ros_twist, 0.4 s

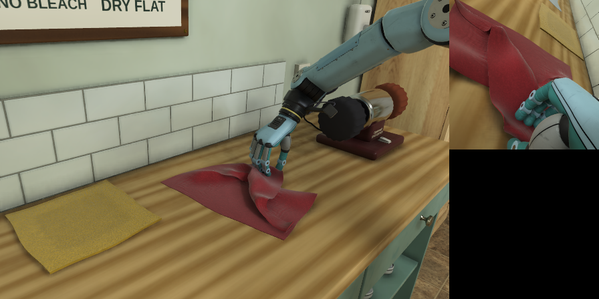R 590 -607 895, 1 1 -100, 82 57 2, 25, tips 15 23 124, 21 63 125, 4 63 125, -12 65 122, -28 65 109. Camera 710 195 1285, 0 -92 -39, -100 -2 3

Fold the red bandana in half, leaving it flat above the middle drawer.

twist: {linear: {x: 0.012, y: 0.008, z: -0.002}, angular: {x: 0.00, y: 0.00, z: 0.00}}
gripper: {position: 0.010}
thumb: {thumb_x: 0.000, thumb_y: 0.013, thumb_z: 0.001}
index: {index_x: 0.000, index_y: -0.020, index_z: 0.001}
middle: {middle_x: 0.000, middle_y: -0.016, middle_z: 0.000}
ring: {ring_x: 0.000, ring_y: -0.016, ring_z: 0.000}
little: {little_x: -0.001, little_y: -0.016, little_z: 0.000}
